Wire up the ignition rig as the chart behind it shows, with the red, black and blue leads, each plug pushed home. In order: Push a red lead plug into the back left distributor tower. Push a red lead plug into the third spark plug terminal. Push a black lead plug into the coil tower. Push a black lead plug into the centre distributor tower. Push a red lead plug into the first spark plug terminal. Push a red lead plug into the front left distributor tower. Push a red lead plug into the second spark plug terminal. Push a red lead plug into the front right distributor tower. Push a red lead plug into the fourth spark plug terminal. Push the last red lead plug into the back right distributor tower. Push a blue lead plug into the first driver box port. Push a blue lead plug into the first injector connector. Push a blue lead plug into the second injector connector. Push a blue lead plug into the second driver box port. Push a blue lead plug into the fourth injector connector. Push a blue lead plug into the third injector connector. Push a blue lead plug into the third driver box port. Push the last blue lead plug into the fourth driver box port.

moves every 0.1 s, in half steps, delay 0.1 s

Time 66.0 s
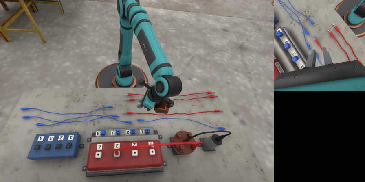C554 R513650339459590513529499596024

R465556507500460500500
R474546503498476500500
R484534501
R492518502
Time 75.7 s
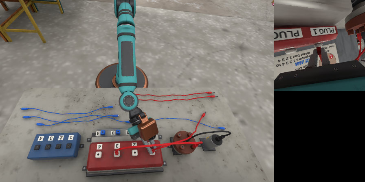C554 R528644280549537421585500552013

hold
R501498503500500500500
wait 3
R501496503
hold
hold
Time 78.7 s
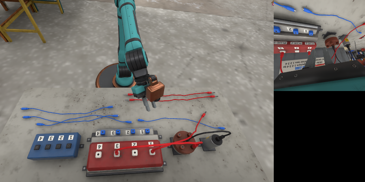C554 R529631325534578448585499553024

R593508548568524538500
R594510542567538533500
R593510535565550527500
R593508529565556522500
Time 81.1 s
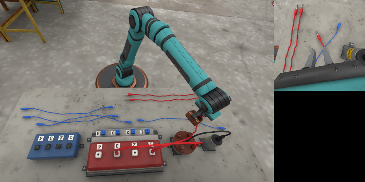C554 R604653333536591523552501414024

hold
R514510508498496503500
R530524516495492504500
R548546525491482511500
R556564531489474514500
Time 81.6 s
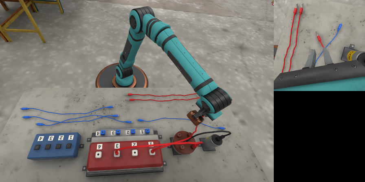C554 R607655334534591522554501416024

R552578530486470517500
R545586527487472515500
R531578522489478511500
R521566518
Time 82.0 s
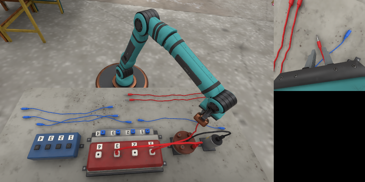C554 R615668338522595520566500425024

R513548512
R506530508
hold
R500506503
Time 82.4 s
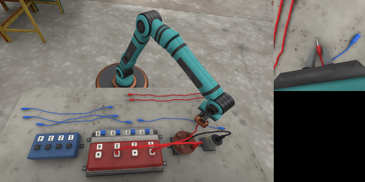C554 R618676340520596519569500428024

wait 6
R497496500
hold
hold
R496496502500500500476
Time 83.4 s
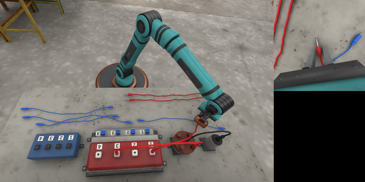C554 R618677340520596519569500427024

hold
hold
hold
R499486501
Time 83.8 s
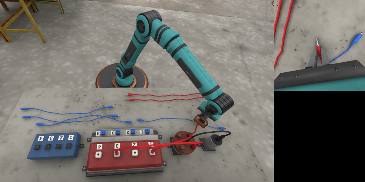C554 R618677340520596519569500427013

R497470500
R494444497494498503500
R487418493489498509500
R478398488476494522500
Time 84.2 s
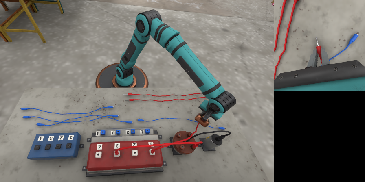C554 R617672340519597518569500428013

R467390479461490538500
R457394469448488550500
R445398459440486556500
R435406449436486558500
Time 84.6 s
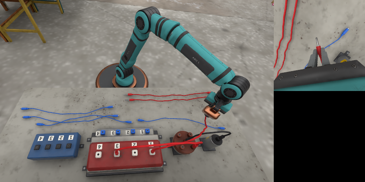C554 R612655336499600498573499432013

R428414439435486557500
R421428434433486557500
R416438429430484554500
R414448426429484553500
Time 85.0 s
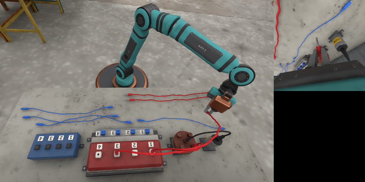C554 R601643327471588463578500437013

R412460419428484551500
R416472418433486547500
R422486418439486541500
R431496424453488530500
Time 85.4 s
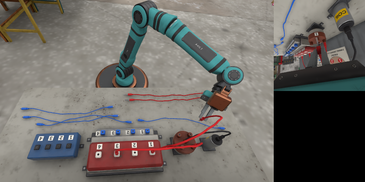C554 R587636314455558432583500444013

R441504433468492521500
R454506446483496511500
R468506463
R479502478
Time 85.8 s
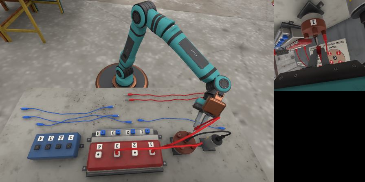C554 R579637303452539422585500448013

R489500490
hold
hold
hold
R498500501
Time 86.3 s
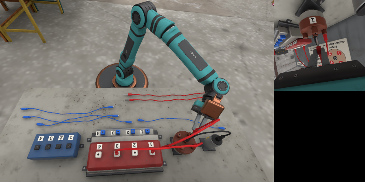C554 R577637301452539421585500448013

R498504501
R499508503
R499510503502500499500
R498510504
R497510502
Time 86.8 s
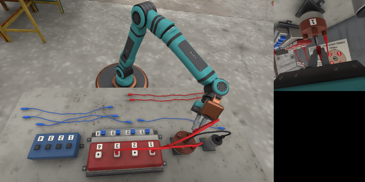C554 R577639301452539421585500448013

R496510500
R497512499
R497514499
R498514501
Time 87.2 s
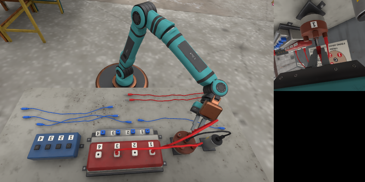C554 R577641301452540422585500448013

R497516499
R497514499500500500500
R497512499
R496514500
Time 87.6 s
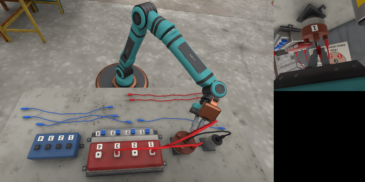C554 R577643301452540422585500448013

R496514500
R496514500
R496516500
R496518500
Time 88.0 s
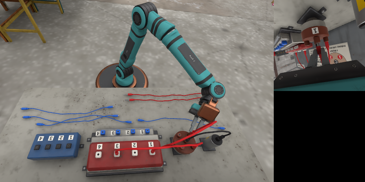C554 R577645301452539421585499448013

R496520500
R497520499
R497520499
R496520500
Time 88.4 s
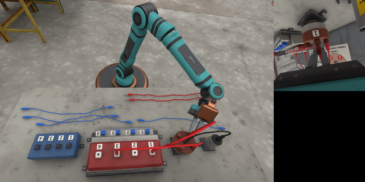C554 R577647301452539421585499448013

R496518500
R498498501500500500500
hold
hold
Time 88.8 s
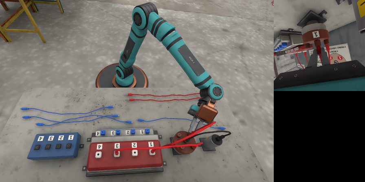C554 R577648301452538421586499448013

R496498500502500499500
R497498502502500499500
hold
hold
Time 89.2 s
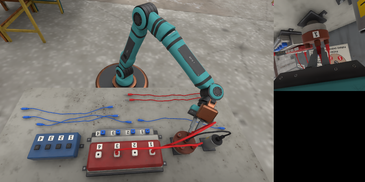C554 R577648301452539421586499448013

R497498502
hold
R497500502
hold
R497502502
hold
hold
R498498501500500500500
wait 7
R498498501500500500514
R498498501500500500511
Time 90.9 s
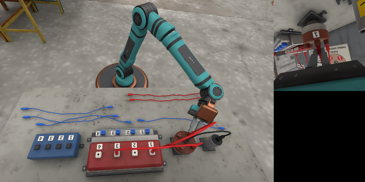C554 R577648301453539421586499448014

hold
hold
R498496504
R504492514502502499500
R513486529
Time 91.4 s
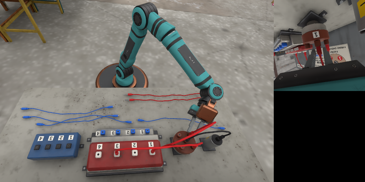C554 R577648302453539421586500448024

R517478555507500496500
R509472576512500493500
R480476587530500484500
R451488586548502471500
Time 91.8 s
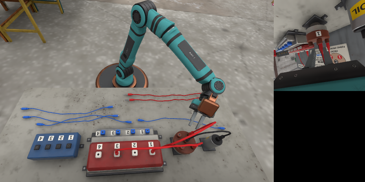C554 R580645310453543423585500448024

R430498578563502461500
R420502572572500456500
R420502568574498456500
R418500565574494456500
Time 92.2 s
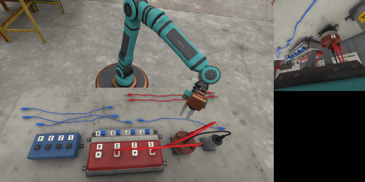C554 R569645323464574443585501447024

R423498562570480461500
R426498556566464467500
R435502551560446472500
R440502545556436479500
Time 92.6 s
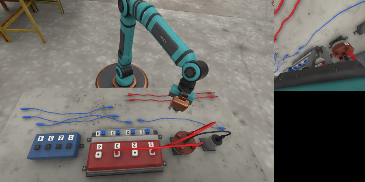C554 R557646332486596474591502459024

R444504544554432485500
R446504541553430490500
R445506543555428498500
R444506541555428503500
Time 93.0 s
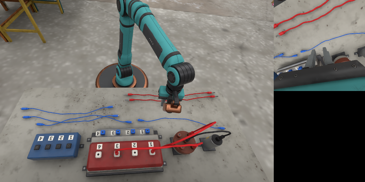C554 R548646339500600501600500496024

R442506544552426508500
R443506544551426514500
R439508544543424518500
R437508542534420518500
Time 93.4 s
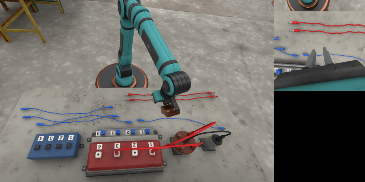C554 R539648346490596527593500536024

R434512543522416514500
R432514543513414510500
R433516542505412506500
R434516542500412503500
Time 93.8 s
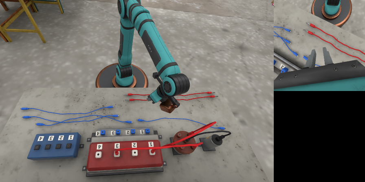C554 R528650353470591529567499574024

R436518541500412500500
R436518541500412500500
R439522539500418500500
R444524534500426500500
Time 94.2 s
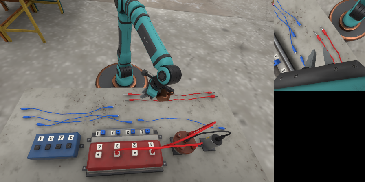C554 R518653359459591511524498597024

R452528527500442500500
R460530521500458500500
R470530516498474500500
R479524509
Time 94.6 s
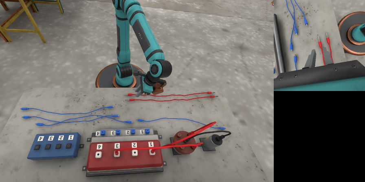C554 R510658363458591498492498600024

R489514505
hold
hold
hold
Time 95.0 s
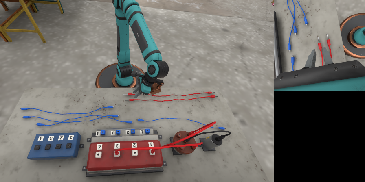C554 R509661364458591496488499599024

hold
hold
R500498502
hold
R502500502
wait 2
R500498502
hold
R498498502
R494512503
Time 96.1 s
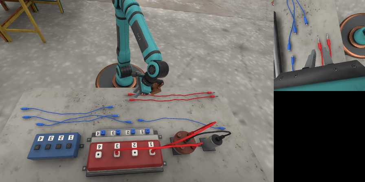C554 R509661364458591496488499599024

R490530503
R484552502498502500500
R482566502
R480566502
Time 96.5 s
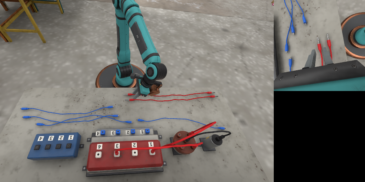C554 R507667364458591496489499599024

R482556500
R486540500
R492526501
R496514502
